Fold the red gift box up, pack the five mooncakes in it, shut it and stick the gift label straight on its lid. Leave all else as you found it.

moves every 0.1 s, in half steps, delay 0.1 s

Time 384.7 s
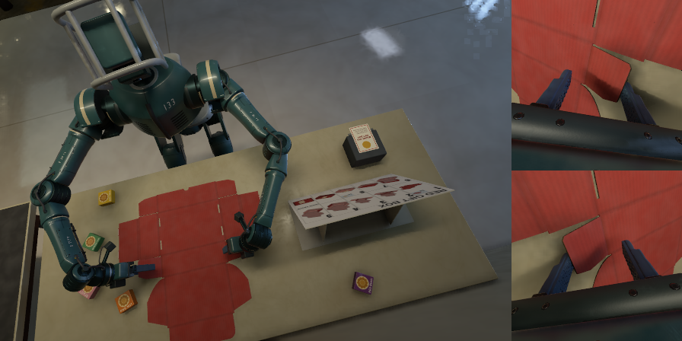C568 R380732248548587509585451517069e313683306 L460732264452587490585549517068e501690342

R512504502502500484500 L490504497496500518500
R511508499505500478471 L491510495495500522472
R510510497504500485500 L494508495498500516500
R504506498500500500476 L494504498500500500476
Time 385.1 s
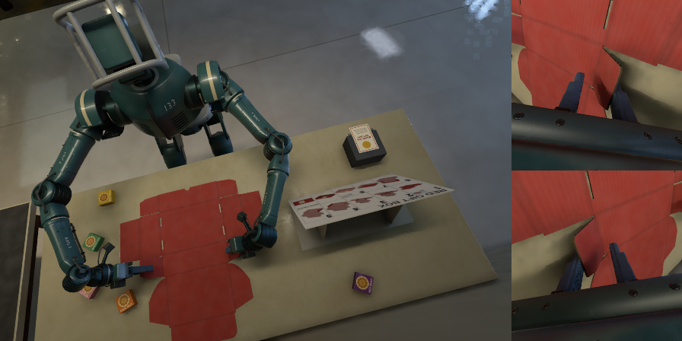C568 R383732248559580511578440515032e312686306 L458732263441580488578560516032e502694344

R504500501498500509500 L497498500502500491500
R503498502499500507485 L497498500502500491486
R502500501498498503500
R497502500496500502500 L500500500497502498500
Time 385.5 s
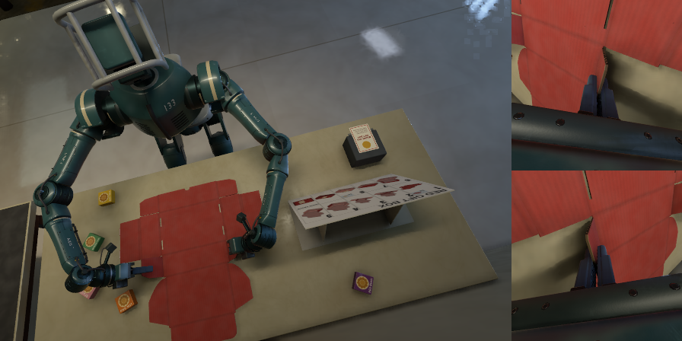C568 R384732248557581511580442516002e313686306 L457733263443582488580558516003e501693343

hold
R497504500
L502500501
hold
hold
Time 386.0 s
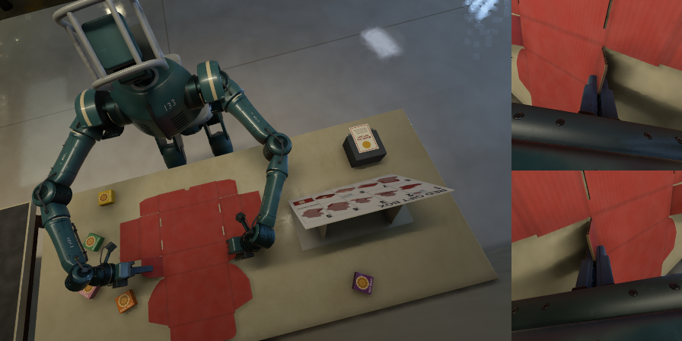C568 R384732248558581510579441517002e312686306 L457733263444582488580558515002e501693343

hold
hold
L502500501
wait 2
R495500506491496498500 L502496507490504500500
R493494512482490493500 L503492512480510502500
R490492515479486491500 L502490517475516503500
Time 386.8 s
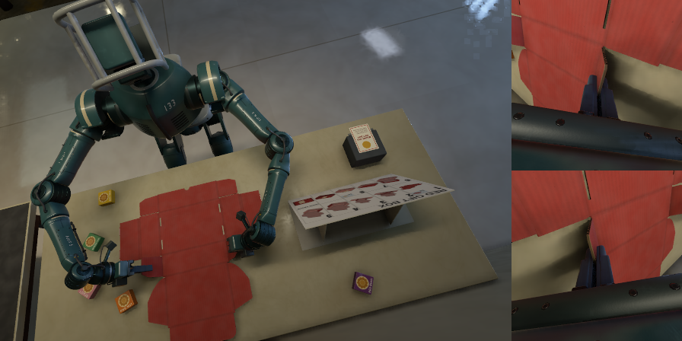C568 R384732249559580507578440521002e310686307 L457732264443580484580559511003e503693345

R490492515477480487500 L502490520472520503500
R489496520473474486500 L503494522469524504500
R487496523470470484500 L504496524465530505500
R484498523465462483500 L507498526461538504500
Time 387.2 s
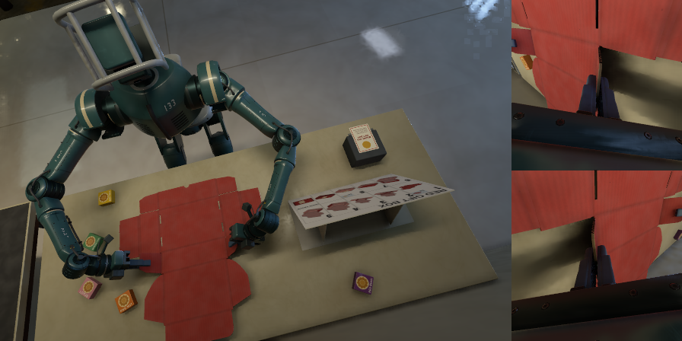C568 R382730253570572501564437545006e299690313 L457730269435572474576563483006e511698355

R482504519461454482500 L510500526456546504500
R479508517454446481500 L513506523452556500500
R478512515447438483500 L515510520445562495500
R477514510442436490500 L516512518442564490500
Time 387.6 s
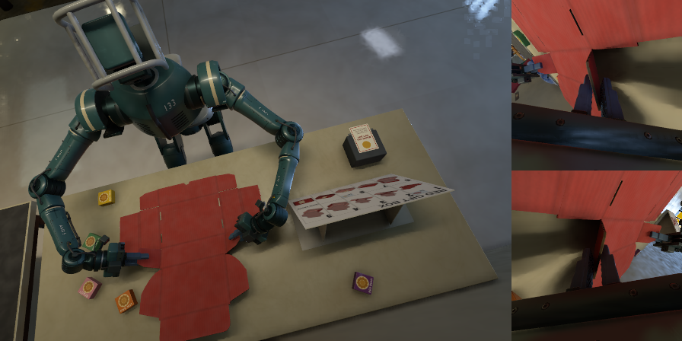C568 R380730257579561506535447577013e296695317 L458731273425562475563553443014e513703360

R478512503438436494500 L517512514441566484500
R480512497433436498500 L515514507438566479500
R489510494430438498500 L507512501436562477500
R498502499433440495500 L500504500435558479500e490496487
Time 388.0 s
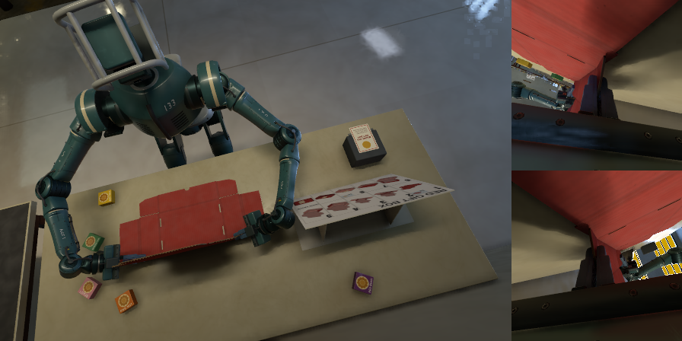C568 R377732258579559514491489599002e297699317 L460733275421559483529512405003e511706359

R500498503435446492500 L497500500437554483500
R503496505435448492500 L493496502436552485500
R507492508432444492500 L491492505434554483500
R509488515428438491500 L486490512430562482500
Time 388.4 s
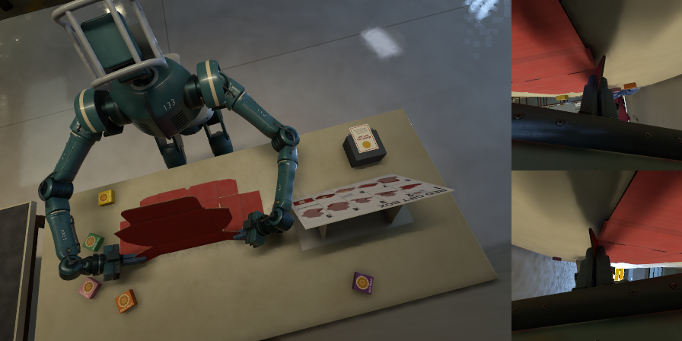C568 R377732258576563516453537580002e299700316 L459732275423563485488463408003e509706358

R508492522427438493500 L483492518428564478500
R504496521440450495500 L485496519442550482500
R502498517458466498500 L488498516462534487500
R503502512473478499500 L491500511476522491500
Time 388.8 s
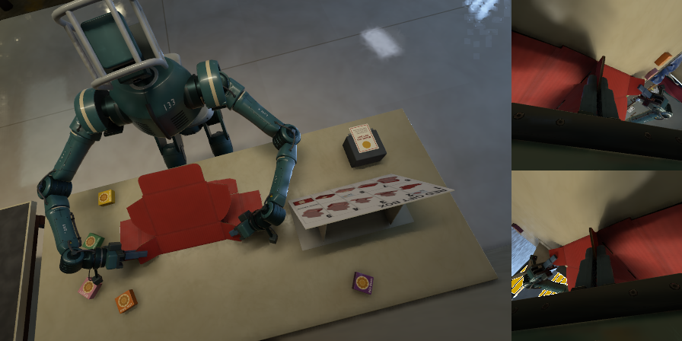C568 R378730262572569512431566531003e297700317 L457731278429568484449434445004e511706359

R503502510484484500500 L494502508485516496500
R502502504498494499500 L496502502499508502500
R501504498512502497500 L501500496509498507500
R500502490524510496500 L504500488520488511500
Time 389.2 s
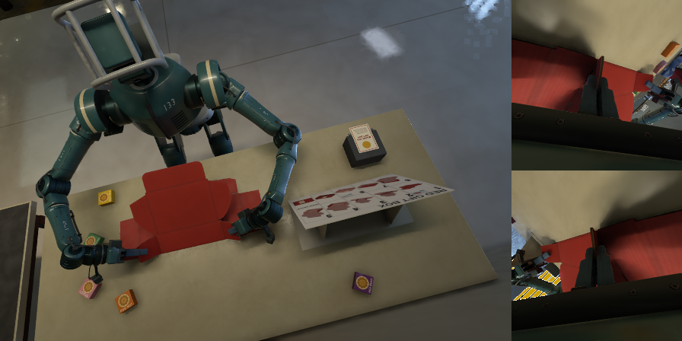C568 R378730263571570511430568522003e296700318 L456731279430569483444432453004e511707361

R500502484534520496500e514494488 L508500483529478515500
R495506481555538498500 L514504483549460521500
R493510477572558503500 L516506480568442524500
R494512482573562507500 L514508486572440519500
